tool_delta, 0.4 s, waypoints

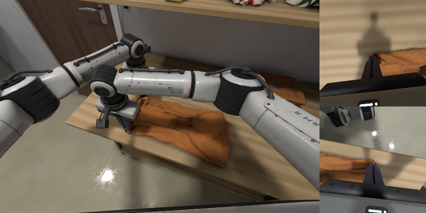R -131 478 277, 0 100 9, -96 -3 29, 4. L -79 479 454, 3 99 12, 96 0 -29, 3. Base. Head -3 52. Camera 1295, 0 78 62, 100 0 0

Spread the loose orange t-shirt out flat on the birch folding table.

R500514509500502500497 L499486509500498500497 B500500500
